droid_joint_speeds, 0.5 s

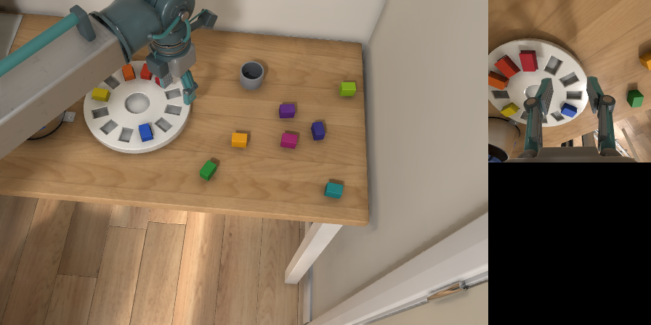R joints 39 91 142 206 0 -91 -4, 680 -506 75, 0 1 -100, -57 -82 -1, 48. Torso joints 605. Base. Camera 185 -641 801, 43 -1 -90, 7 -100 4

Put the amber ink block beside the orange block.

[0.21, -0.02, 0.024, 0.021, 0.00, 0.01, -0.93, 0.50, 0.000, 0.000, 0.000, 0.000]
